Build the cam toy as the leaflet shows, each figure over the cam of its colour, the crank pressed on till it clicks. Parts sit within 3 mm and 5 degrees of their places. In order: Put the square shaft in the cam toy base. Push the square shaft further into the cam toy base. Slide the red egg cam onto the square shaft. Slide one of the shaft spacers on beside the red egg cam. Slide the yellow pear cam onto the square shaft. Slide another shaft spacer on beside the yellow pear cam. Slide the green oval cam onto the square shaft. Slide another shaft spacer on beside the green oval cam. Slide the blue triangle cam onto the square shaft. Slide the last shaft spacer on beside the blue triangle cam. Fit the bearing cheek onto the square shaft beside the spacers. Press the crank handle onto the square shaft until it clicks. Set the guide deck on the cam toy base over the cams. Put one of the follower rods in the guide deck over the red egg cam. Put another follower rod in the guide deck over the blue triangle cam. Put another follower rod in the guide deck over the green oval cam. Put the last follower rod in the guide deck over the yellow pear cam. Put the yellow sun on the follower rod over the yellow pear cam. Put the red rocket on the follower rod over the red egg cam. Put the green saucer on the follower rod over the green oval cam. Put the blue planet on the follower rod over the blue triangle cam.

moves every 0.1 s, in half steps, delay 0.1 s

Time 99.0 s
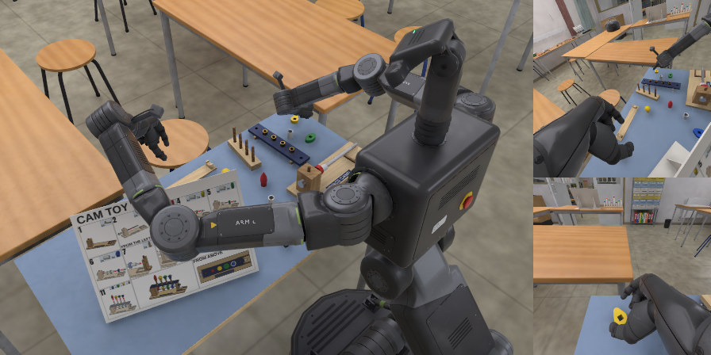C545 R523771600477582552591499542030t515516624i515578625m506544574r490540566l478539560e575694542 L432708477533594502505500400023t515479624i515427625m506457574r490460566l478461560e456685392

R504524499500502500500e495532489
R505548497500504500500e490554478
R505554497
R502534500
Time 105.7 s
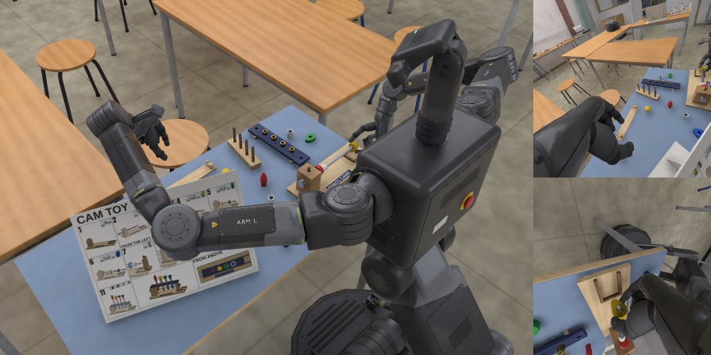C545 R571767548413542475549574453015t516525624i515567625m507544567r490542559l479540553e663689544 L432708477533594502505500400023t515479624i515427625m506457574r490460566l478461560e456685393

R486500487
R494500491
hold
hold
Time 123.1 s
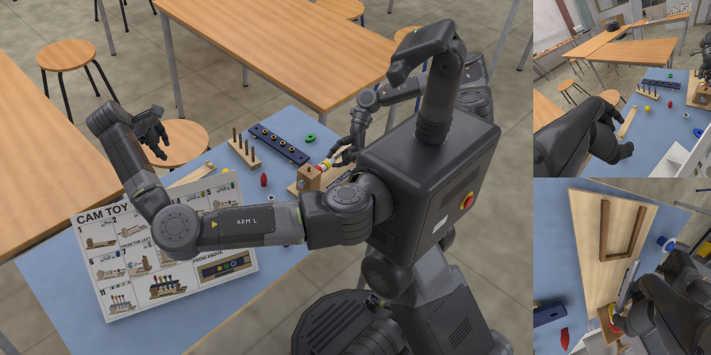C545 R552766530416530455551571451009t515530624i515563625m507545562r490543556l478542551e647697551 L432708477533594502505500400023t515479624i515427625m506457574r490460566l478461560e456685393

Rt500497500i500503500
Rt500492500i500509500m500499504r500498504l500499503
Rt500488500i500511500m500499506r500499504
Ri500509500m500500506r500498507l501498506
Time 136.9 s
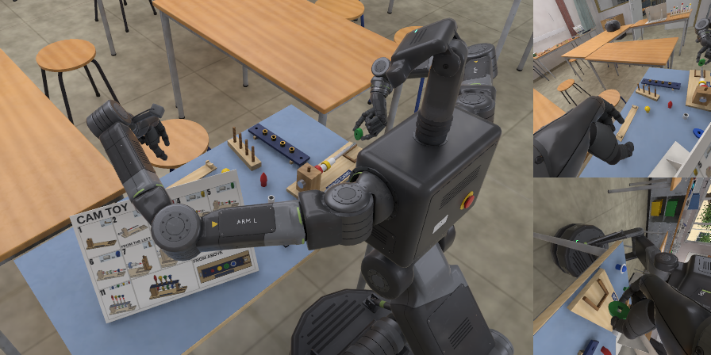C545 R577760557428560466557524422015t516525624i515567625m506544567r490541560l478541554e651690550 L432708477533594502505500400023t515479624i515427625m506457574r490460566l478461560e456685393

R516496492506474515500
R509496494
R503498497500496502500
hold
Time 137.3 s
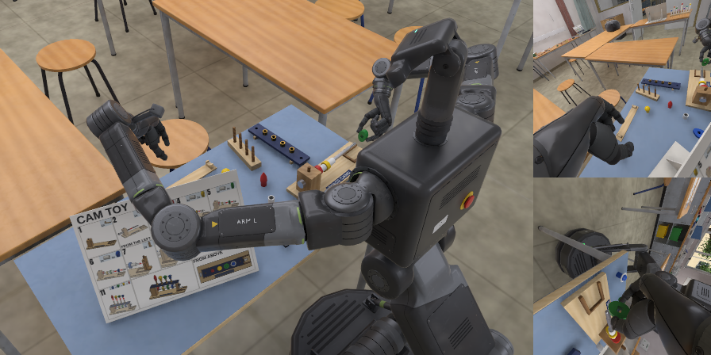C545 R579760554429555456567534434015t516525624i515567625m506544567r490541560l478541554e652690550 L432708477533594502505500400023t515479624i515427625m506457574r490460566l478461560e456685393

hold
R492516500
R486534501500500502500
R483534498
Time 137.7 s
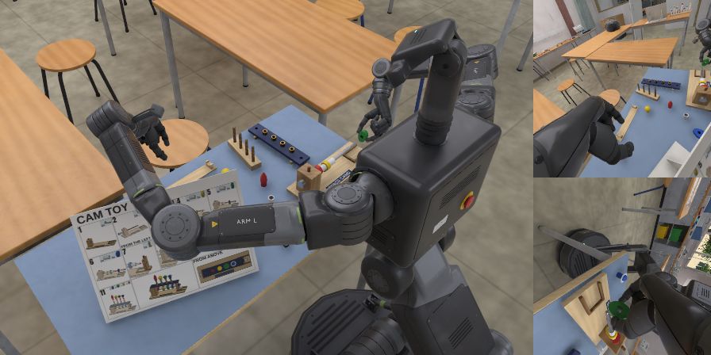C545 R579761555429555456567534434015t516525624i515567625m506544567r490541560l478541554e651691550 L432708477533594502505500400023t515479624i515427625m506457574r490460566l478461560e456685393

R484522494
R483508488500500500500
R483500484
R480498478
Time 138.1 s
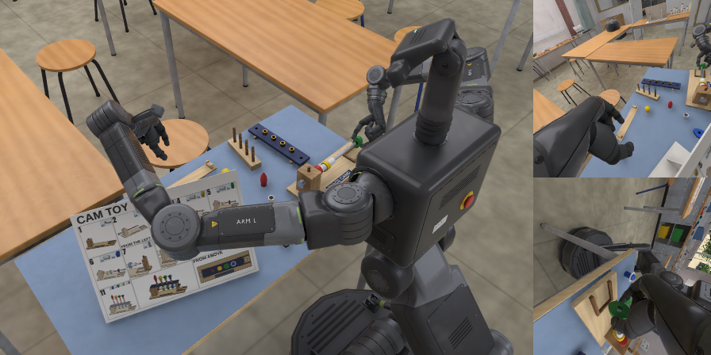C545 R575766554429554455567534434015t516525624i515567625m506544567r490541560l478541554e647694551 L432708477533594502505500400023t515479624i515427625m506457574r490460566l478461560e456685393

R477498473
R479498474
R482498478e493496504
R485498483
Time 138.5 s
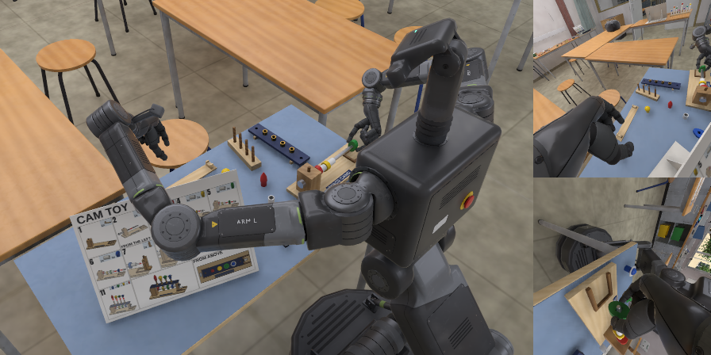C545 R571766549429554455567534434015t516525624i515567625m506544567r490541560l478541554e646694552 L432708477533594502505500400023t515479624i515427625m506457574r490460566l478461560e456685393

R488498484
R494498491
hold
hold
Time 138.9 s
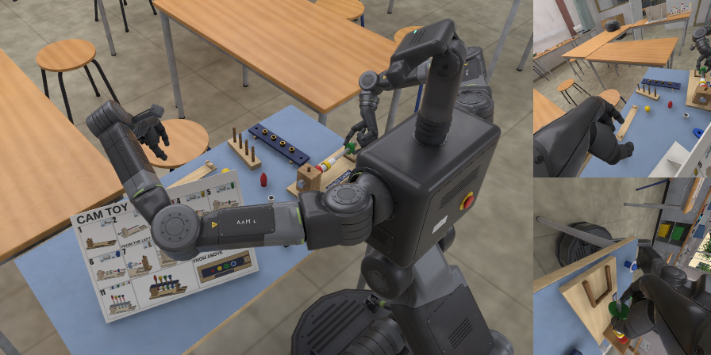C545 R568766546429554455567534434015t516525624i515567625m506544567r490541560l478541554e645694552 L432708477533594502505500400023t515479624i515427625m506457574r490460566l478461560e456685393

R501498498
hold
R494498493495500497500
R483498484486500487500
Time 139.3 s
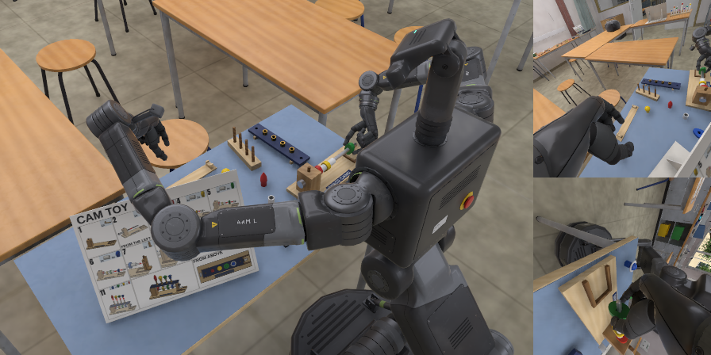C545 R568766546429554455567534434015t516525624i515567625m506544567r490541560l478541554e645694552 L432708477533594502505500400023t515479624i515427625m506457574r490460566l478461560e456685393

R471496474479500481500
R466496471478500477500
R466496469481500482500
R467496467489500490500t500507498i501493498m500500499r500501499
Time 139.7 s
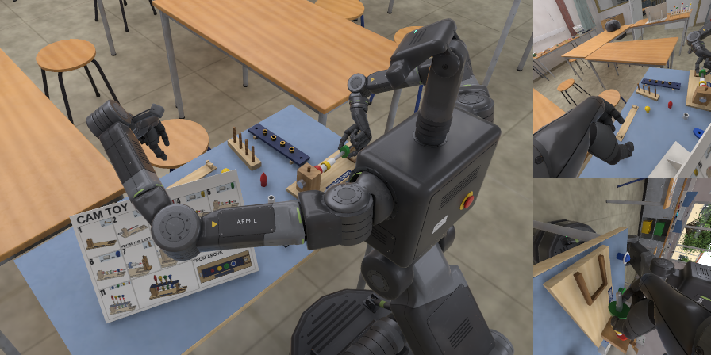C545 R562766541436557448570515431015t516525624i515567625m506544567r490541560l478541554e637697554 L432708477533594502505500400023t515479624i515427625m506457574r490460566l478461560e456685393

R469498469500502500500t500508498i501492498m500501498r500501498l500500499
R474498471511502510500t500505499i501495499
R479498474511500512500
R485498481m500499501r500500501
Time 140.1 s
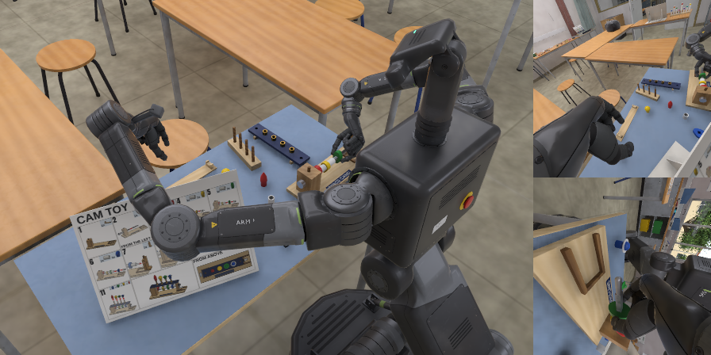C545 R556766535435556449570517430015t515526624i515567625m506545565r490542558l478541553e633698554 L432708477533594502505500400023t515479624i515427625m506457574r490460566l478461560e456685392

R491498490l501500501
R497498497
hold
R501498498
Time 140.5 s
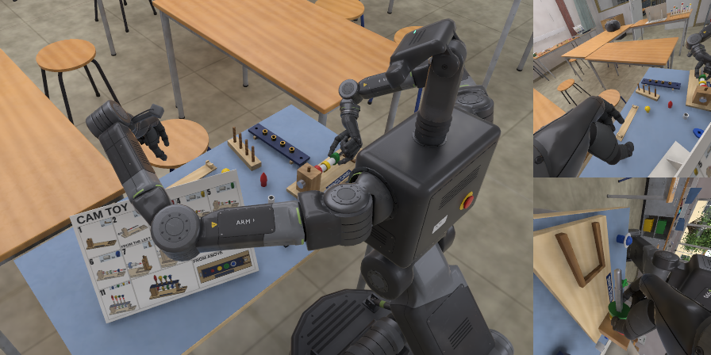C545 R554766533434556449570519431015t515525624i515567625m506544566r490542559l479541554e633698554 L432708477533594502505500400023t515479624i515427625m506457574r490460566l478461560e456685393

hold
Rt500504499i500496499
R502498500t500501500i500499500
Rt500499500i500501500
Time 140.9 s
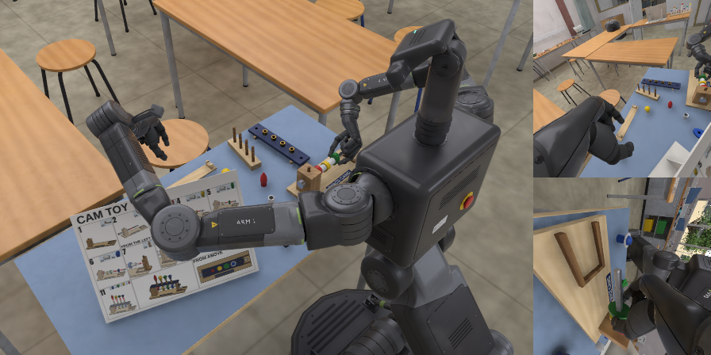C545 R554766533434556449570519431015t515525624i515567625m506544566r490542559l479541554e633698554 L432708477533594502505500400023t515479624i515427625m506457574r490460566l478461560e456685393

Rt500499500i500501500
Rt500498500i500502500
Rt500497500i500502500
Rt500494500i500506500m500500501r500500501l500500501
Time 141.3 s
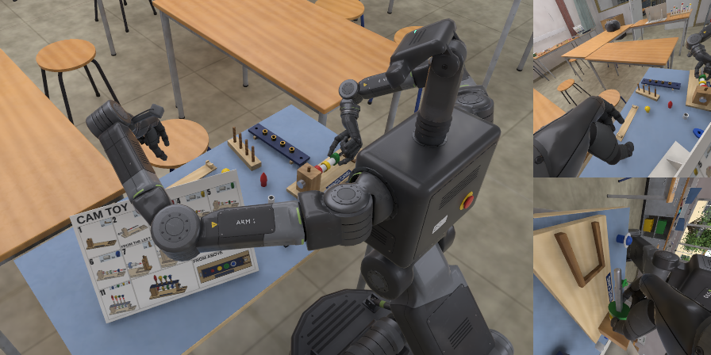C545 R554766533434556449570519431018t515523624i515569626m506544566r490542559l479541554e633698554 L432708477533594502505500400023t515479624i515427625m506457574r490460566l478461560e456685393

Rt500495500i500506500m500500504r500498503l500499502
Rm500500506r500499505l500498503
Rm500500505l501498503
Rm500500504r500500502
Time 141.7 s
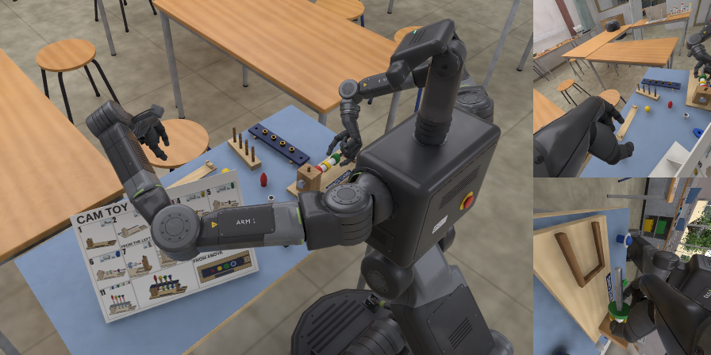C545 R554766533434556449570519431026t515518624i515575626m506543571r490540563l479539557e633698554 L432708477533594502505500400023t515479624i515427625m506457574r490460566l478461560e456685393

Rr500500502l500500502
R504492499
R511466501
R517442502501502498500e527466501
R506442499502508491500e517466502
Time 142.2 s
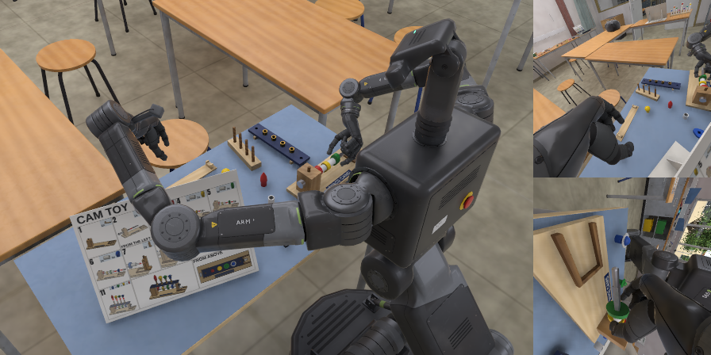C545 R555764533434556449570519431026t515518624i515576626m506543574r490540566l478539559e634697554 L432708477533594502505500400023t515479624i515427625m506457574r490460566l478461560e456685393

R486456495500514484500e497474505
R465472492499520478500
R452482491498522474500
R446486489499524469500
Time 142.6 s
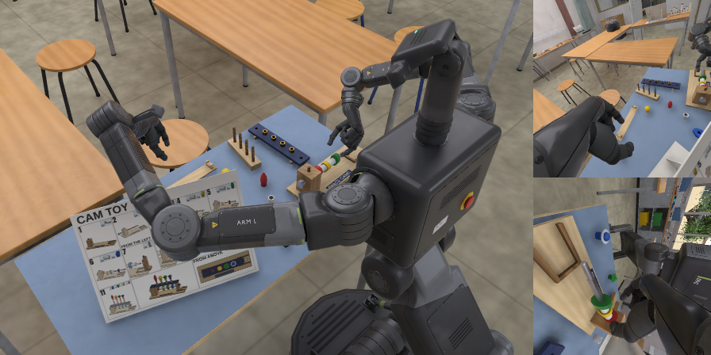C545 R552755533436563456564512424026t515518624i515576626m506543574r490540566l478539559e634691555 L432708477533594502505500400023t515479624i515427625m506457574r490460566l478461560e456685393

R445488487499526469500
R447486486501526471500
R447486486501526471500
R447486486499526471500
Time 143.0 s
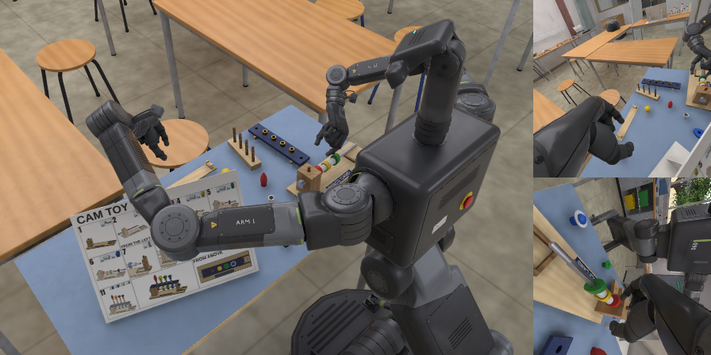C545 R541753531445576466551499414026t515518624i515576626m506543574r490540566l478539559e624689557 L432708477533594502505500400023t515479624i515427625m506457574r490460566l478461560e456685393

R447488486499526469500
R450492488499524471500
R451494484499524471500
R456498480499526471500
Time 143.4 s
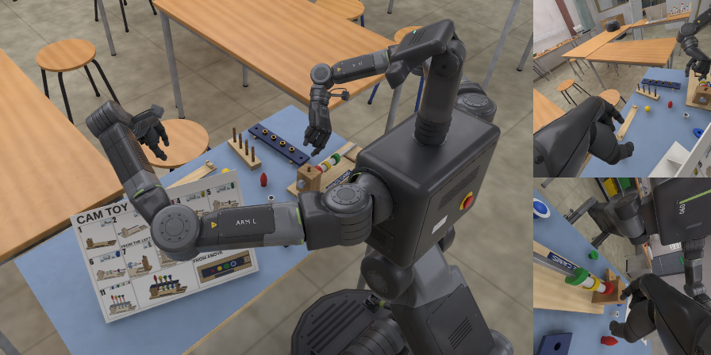C545 R530751529457587474533489406026t515518624i515576626m506543574r490540566l478539559e612686556 L432708477533594502505500400023t515479624i515427625m506457574r490460566l478461560e456685392

R457500478501526471500
R459504475501526471500
R460506473499526469500e440488484
R462510472499526469500
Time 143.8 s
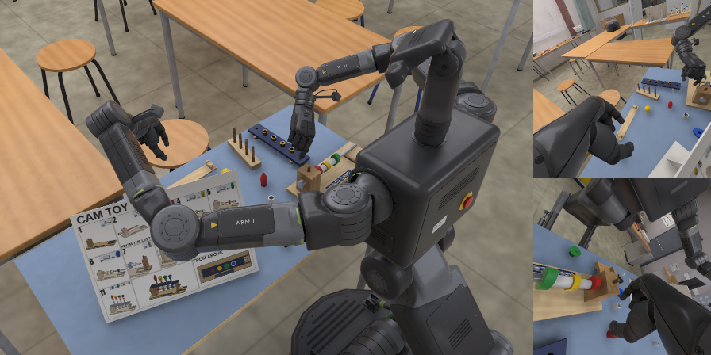C545 R521752525473594481512484402026t515518624i515576626m506543574r490540566l478539559e600684554 L432708477533594502505500400023t515479624i515427625m506457574r490460566l478461560e456685392

R464512470499524471500
R466516465501524471500
R470518462501526471500
R469520460499526471500
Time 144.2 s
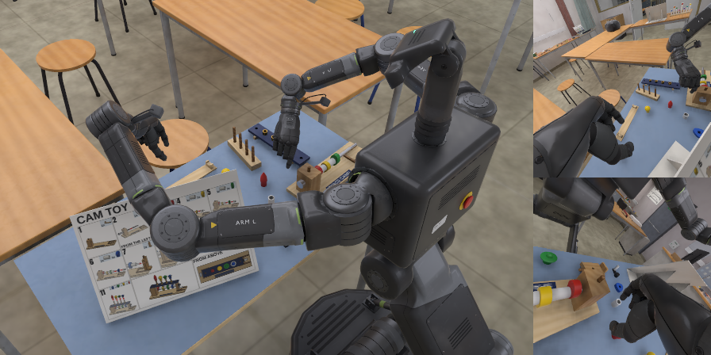C545 R514756519492598483491482402026t515518624i515576626m506543574r490540566l478539559e588683550 L432708477533594502505500400023t515479624i515427625m506457574r490460566l478461560e456685392

R471524458499524471500
R473526459499524471500
R474526461501526471500
R474524461501526471500
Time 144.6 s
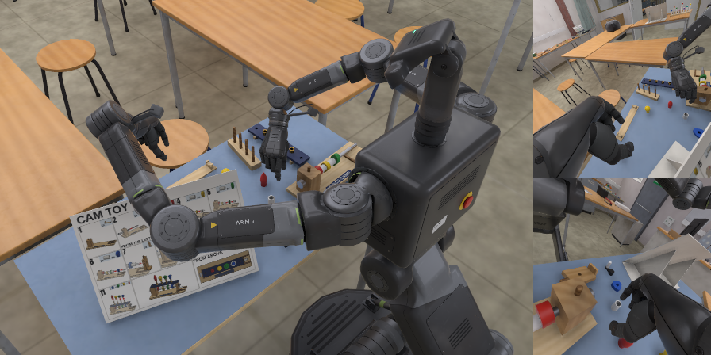C545 R508761510510598483470486406026t515518624i515576626m506543574r490540566l478539559e577685544 L432708477533594502505500400023t515479624i515427625m506457574r490460566l478461560e456685392

R474524461499524471500
R472524462499524471500
R475524465499524473500
R484514477500516484500
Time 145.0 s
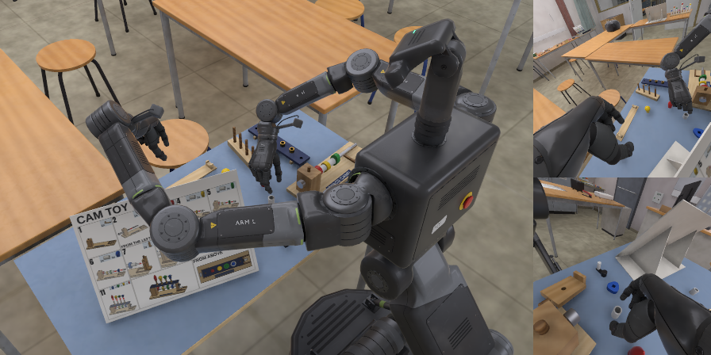C545 R502767502528594479451495413026t515518624i515576626m506543574r490540566l478539559e567689536 L432708477533594502505500400023t515479624i515427625m506457574r490460566l478461560e456685392

R498506492
hold
hold
hold
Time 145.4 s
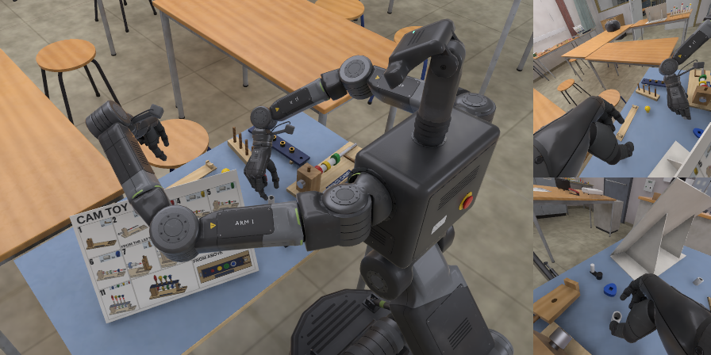C545 R500769499533591477445499417026t515518624i515576626m506543574r490540566l478539559e564690533 L432708477533594502505500400023t515479624i515427625m506457574r490460566l478461560e456685392

hold
hold
hold
hold
R504524501t500503500i500497500
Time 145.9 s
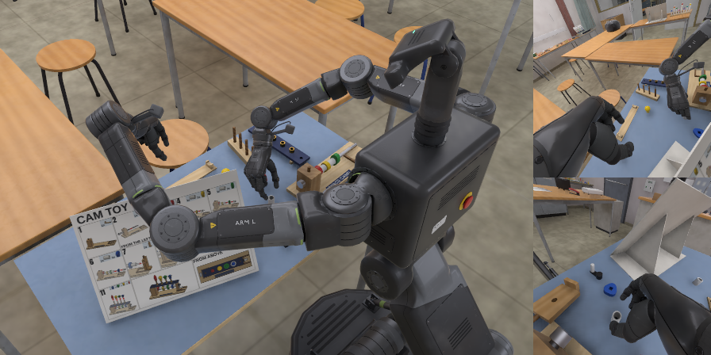C545 R500769499533591477445499417026t515518624i515576626m506543574r490540566l478539559e564690533 L432708477533594502505500400023t515479624i515427625m506457574r490460566l478461560e456685392

R505548503t501513498i501487498m500500498r500500499l501501499
R504552501t500504500i500496500m500500501r500499500l500500501
R502536501t500499500i500502500m500500501r500500501l500500501
R504518499r500500501
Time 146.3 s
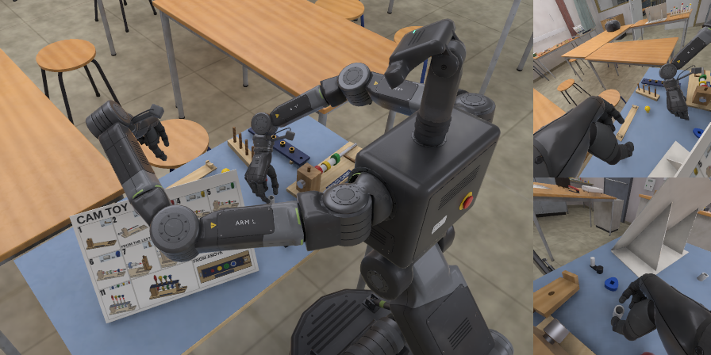C545 R501776500533591477445499417014t516526623i516567625m506543573r490540565l479539559e563696531 L432708477533594502505500400023t515479624i515427625m506457574r490460566l478461560e456685392

hold
hold
hold
R500498500t500503500i500498500
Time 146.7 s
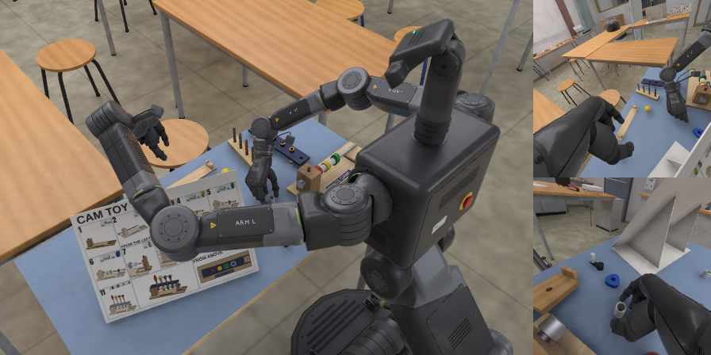C545 R501779499533591477445499417022t515521624i516573625m506543574r490540566l478539560e563698530 L432708477533594502505500400023t515479624i515427625m506457574r490460566l478461560e456685392

R498498500t500508500i500492500e499510496
R500498500t500512500i500489500e499510496
Rt500511500i500488500e500506498
Rt500501500i500497499
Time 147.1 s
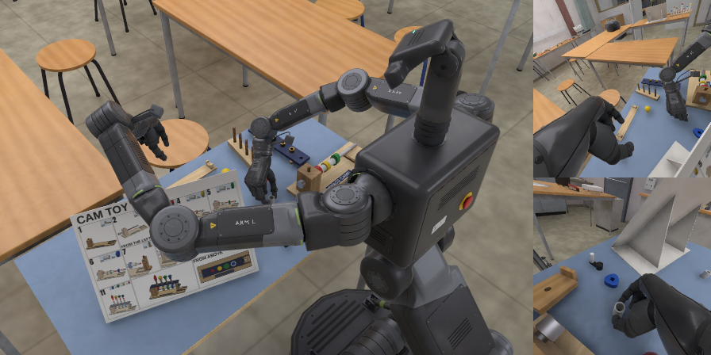C545 R500779500533591477445499417009t515530624i516565626m506543574r490540566l478539560e563699530 L432708477533594502505500400023t515479624i515427625m506457574r490460566l478461560e456685392

Rt501504499i501494498m500500498r500500498l500500498
R502496500t501509497i501491497m500500497r500500497l501500497
R502492500t501511497m500500497r500500497
R502480500t501511497i501491498m500500497r500500497l501501497e503496505
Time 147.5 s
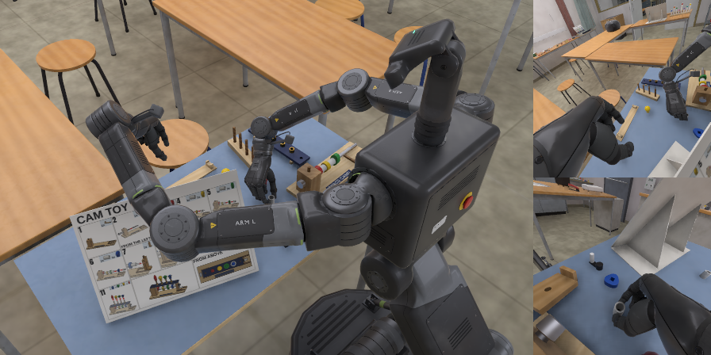C545 R500779500533591477445499417007t515531624i516562625m506544572r490540564l479539558e563699530 L432708477533594502505500400023t515479624i515427625m506457574r490460566l478461560e456685392

R504468499i502490497m500500497r500500497
R506456500m500500497r500500497l501500498
R504450501m500500497r500500497l500500498
R504464501
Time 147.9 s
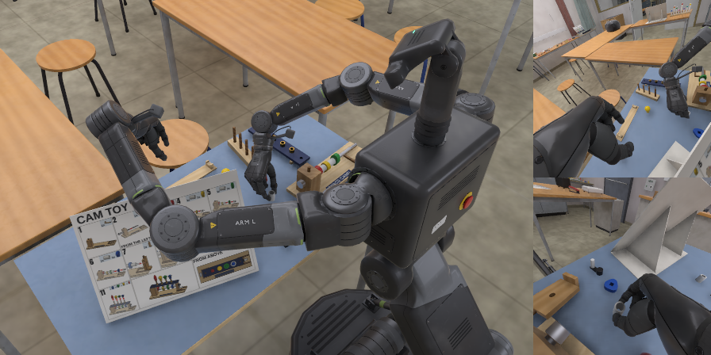C545 R501772500533592477445499417006t515532624i516562625m506544569r490540561l479540555e564696533 L432708477533594502505500400023t515479624i515427625m506457574r490460566l478461560e456685392

Rm500500497r500501497l500500498
R502496500
Ri501490497m500500497l500501498
Rm500500497r499501499
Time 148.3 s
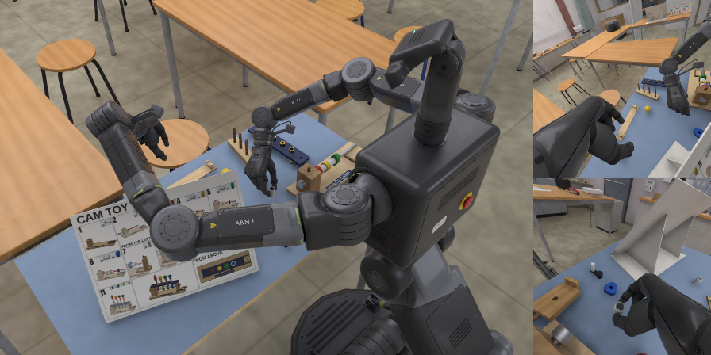C545 R501769500533592477445499417006t515531624i516562625m507544566r491541558l479540552e565693534 L432708477533594502505500400023t515479624i515427625m506457574r490460566l478461560e456685392

R510494508501494506500
R525486525504486517500
R537480540504480526500m500501499r500501499l500501499
R542480545505476530500
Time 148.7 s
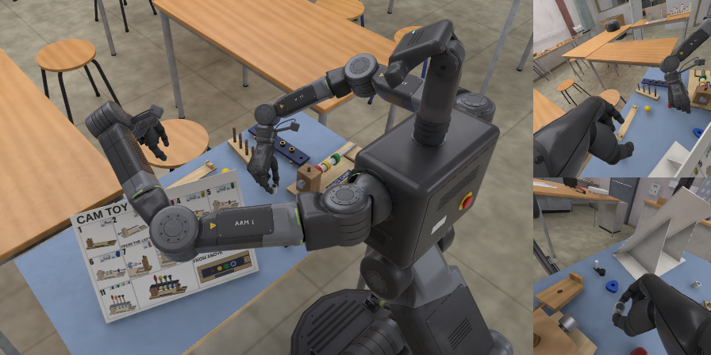C545 R503768503527594481450496413006t515531624i516562625m507544563r490542557l478541551e568691537 L432708477533594502505500400023t515479624i515427625m506457574r490460566l478461560e456685392

R540480544505476530500
R539480542505476530500
R542482543505476528500
R540480546505476528500
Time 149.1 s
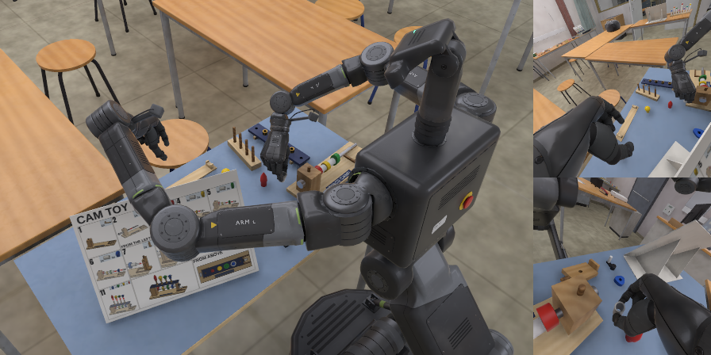C545 R510764512509599488468491406007t515531624i516562625m507545562r490542556l478542551e579687546 L432708477533594502505500400023t515479624i515427625m506457574r490460566l478461560e456685392

R540480546503478528500
R542480545503478528500
R542482543505476528500
R544482543505476528500
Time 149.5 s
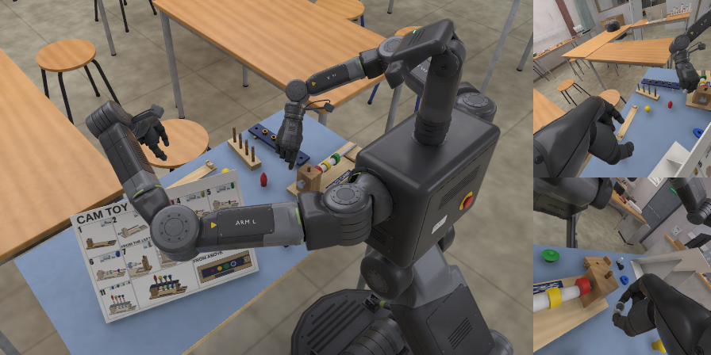C545 R518760522490599491485489402007t515531624i516562625m507545562r490542556l478542551e592686552 L432708477533594502505500400023t515479624i515427625m506457574r490460566l478461560e456685392

R544482543505476528500
R543486541505478528500
R545488538505476528500
R546490536505476528500
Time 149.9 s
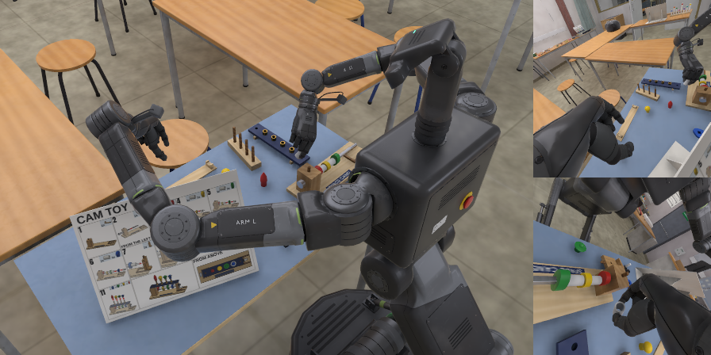C545 R525757531472596491504492400007t515531624i516562625m507545562r490542556l478542551e605686555 L432708477533594502505500400023t515479624i515427625m506457574r490460566l478461560e456685392

R548492533505476528500
R549494531505478528500
R553496530505478530500
R554498528505476530500
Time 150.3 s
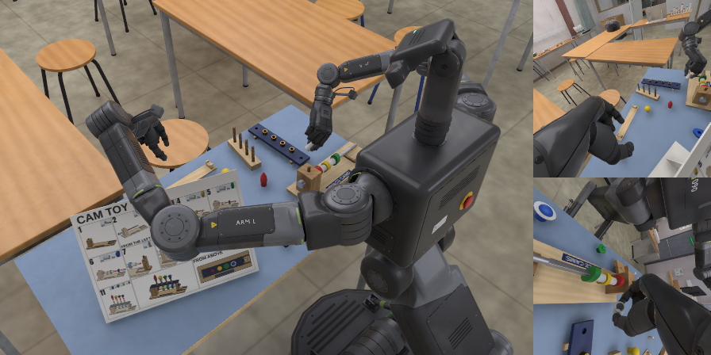C545 R534755538454588488522499402007t515531624i516562625m507545562r490542556l478542551e618687557 L432708477533594502505500400023t515479624i515427625m506457574r490460566l478461560e456685392

R554502526505476528500
R556504525505476528500
R557504523505478528500e556502492
R560506518505478528500
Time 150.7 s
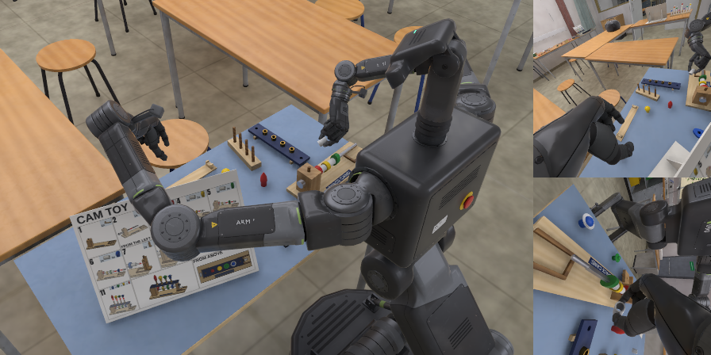C545 R545755543439578482538509408007t515531624i516562625m507545562r490542556l478542551e632690556 L432708477533594502505500400023t515479624i515427625m506457574r490460566l478461560e456685392

R560506516505476528500
R562508517505476528500
R561508520505476530500
R559510520505476528500
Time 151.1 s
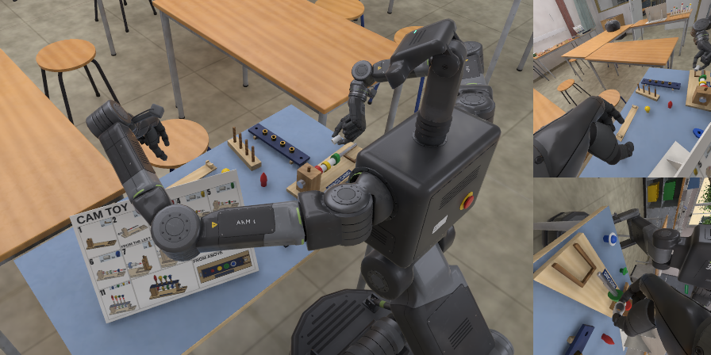C545 R558756546428565474550521416007t515531624i516562625m507545562r490542556l478542551e643690553 L432708477533594502505500400023t515479624i515427625m506457574r490460566l478461560e456685393

R557510521505476528500
R557508521505476528500
R556508519505476530500
R557508521505478530500
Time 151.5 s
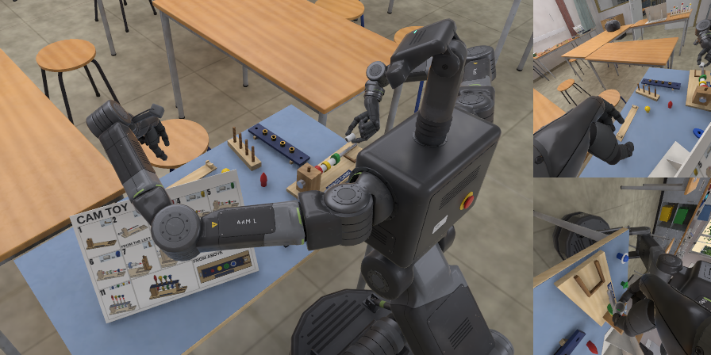C545 R569758550422550463558535426007t515531624i516562625m507545562r490542556l478542551e651692550 L432708477533594502505500400023t515479624i515427625m506457574r490460566l478461560e456685393

R557508521505478528500
R559510520505476528500
R547508513504480524500
R522502505
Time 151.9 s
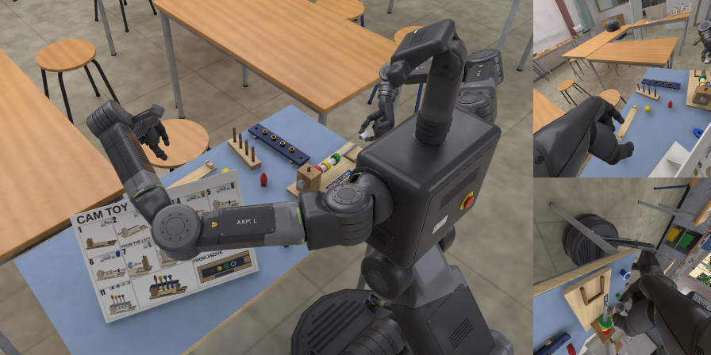C545 R581760554420535451560549437007t515531624i516562625m507545562r490542556l478542551e656693548 L432708477533594502505500400023t515479624i515427625m506457574r490460566l478461560e456685393

hold
R500498498
hold
hold
hold
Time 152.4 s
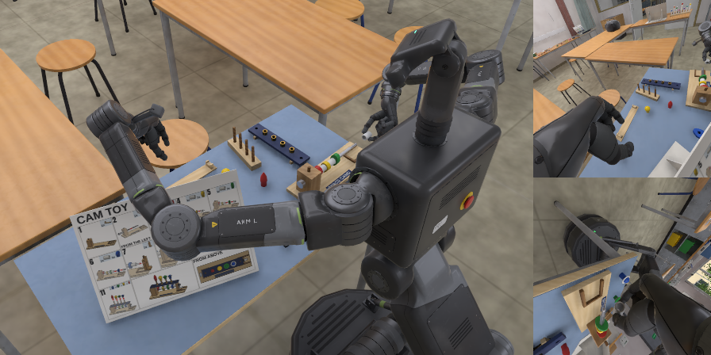C545 R583760554420533450560551439007t515531624i516562625m507545562r490542556l478542551e657694548 L432708477533594502505500400023t515479624i515427625m506457574r490460566l478461560e456685393

R500498498t500511497r500501500
hold
R500498498
hold
hold
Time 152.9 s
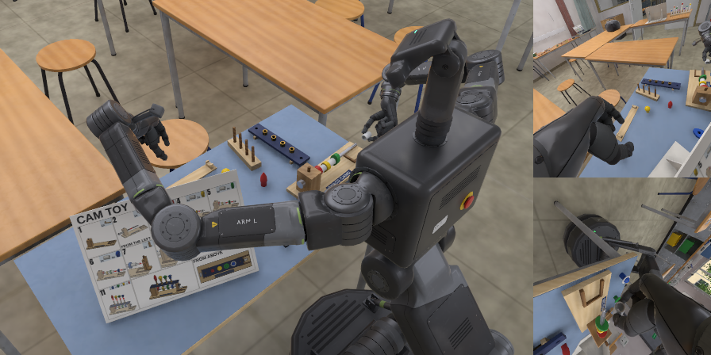C545 R582760554420533450560551439007t515532624i516562625m507545562r490543556l478542551e656694548 L432708477533594502505500400023t515479624i515427625m506457574r490460566l478461560e456685393

R490516500502500500500
R478530503501502498500
R476532502501502498500
R481522497
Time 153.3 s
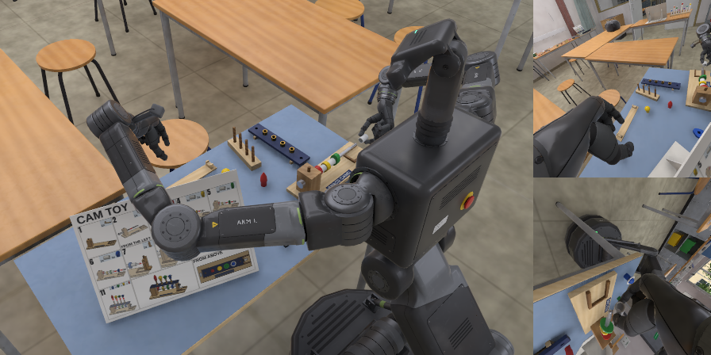C545 R579764555420534450560551439007t515532624i516562625m507545562r490543556l478542551e654695549 L432708477533594502505500400023t515479624i515427625m506457574r490460566l478461560e456685393

R483510490502500500500
R483500484e493494504
R478498479
R475498475
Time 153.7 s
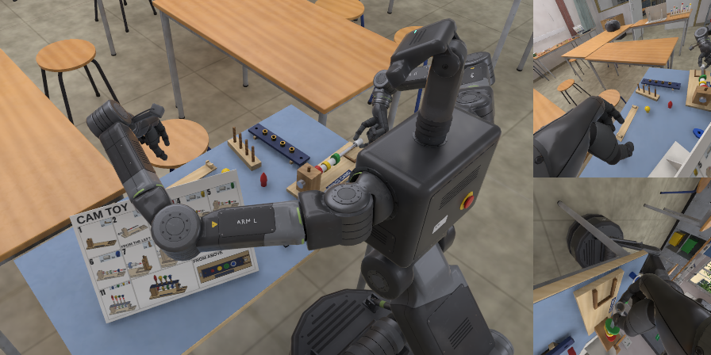C545 R576766553420535450560551439007t515532624i516562625m507545562r490543556l478542551e651697549 L432707477533594502505500400023t515479624i515427625m506457574r490460566l478461560e456685393

R475498475
R481496480
R485496483
R488496484
